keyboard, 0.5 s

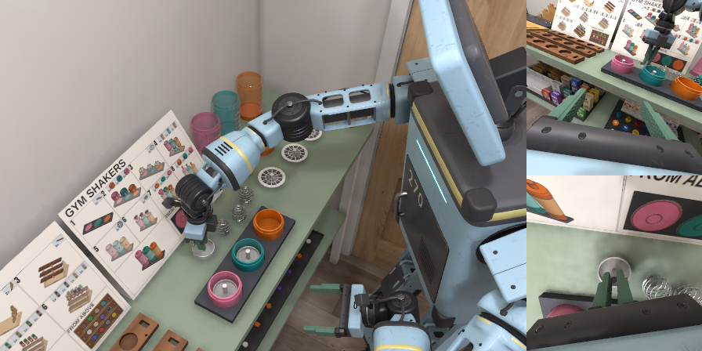R -166 1070 733, 0 100 0, 16 0 99, 11. L 117 1047 528, -93 31 20, 21 0 98, 96. Base. Camera 1106, 0 74 68, 100 0 0

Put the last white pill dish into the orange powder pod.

R> d14 r61 w5 x11
